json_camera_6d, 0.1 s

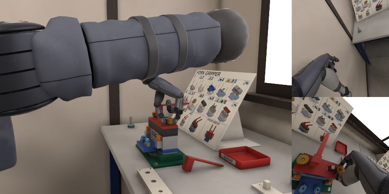R 71 69 742, 0 99 14, 100 -1 4, 9, tips 15 30 124, 16 64 125, 7 43 71, -10 40 63, -21 39 56. L -488 -21 995, 0 99 15, -60 12 -79, 72, tips 15 12 123, 16 -105 124, 6 -44 74, -10 -40 66, -21 -39 60. Base. Camera 308, 0 -99 -15
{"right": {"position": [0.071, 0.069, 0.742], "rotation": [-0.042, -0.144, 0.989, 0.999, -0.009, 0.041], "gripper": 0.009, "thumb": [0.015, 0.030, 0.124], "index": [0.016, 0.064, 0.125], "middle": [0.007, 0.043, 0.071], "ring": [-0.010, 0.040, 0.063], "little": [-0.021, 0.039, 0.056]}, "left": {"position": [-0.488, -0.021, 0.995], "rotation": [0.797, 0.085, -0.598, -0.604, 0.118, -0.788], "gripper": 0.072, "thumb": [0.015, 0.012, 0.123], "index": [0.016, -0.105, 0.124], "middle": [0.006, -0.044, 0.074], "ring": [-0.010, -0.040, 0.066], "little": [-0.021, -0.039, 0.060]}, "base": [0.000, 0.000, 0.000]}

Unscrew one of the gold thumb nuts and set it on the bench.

{"right": {"position": [0.071, 0.069, 0.742], "rotation": [-0.112, -0.143, 0.983, 0.994, -0.019, 0.110], "gripper": 0.000, "thumb": [0.018, 0.058, 0.112], "index": [0.020, 0.036, 0.113], "middle": [0.007, 0.043, 0.068], "ring": [-0.010, 0.040, 0.060], "little": [-0.020, 0.040, 0.055]}, "left": {"position": [-0.488, -0.021, 0.994], "rotation": [0.797, 0.085, -0.598, -0.604, 0.118, -0.788], "gripper": 0.072, "thumb": [0.015, 0.012, 0.123], "index": [0.016, -0.106, 0.124], "middle": [0.006, -0.044, 0.074], "ring": [-0.010, -0.040, 0.066], "little": [-0.021, -0.039, 0.060]}, "base": [0.000, 0.000, 0.000]}
